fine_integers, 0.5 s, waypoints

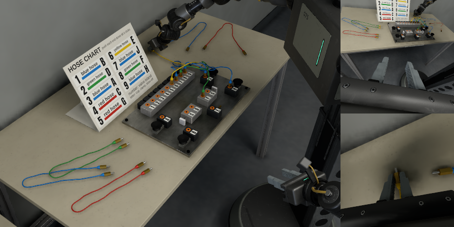R 572 -716 21, 36 -56 -74, -84 -54 0, 13. L 386 435 329, 30 -81 -50, -94 -34 0, 40. Base. Camera 825 1119 1232, -14 -73 -67, -98 18 1
57154,-71609,2142,23267,-12720,8956,1342,38559,43531,32913,18941,-13310,10955,4048,0,0,0

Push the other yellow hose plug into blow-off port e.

57081,-71764,1629,23013,-12802,9114,2884,38534,43568,32906,18934,-13307,10961,4048,0,-3,-4
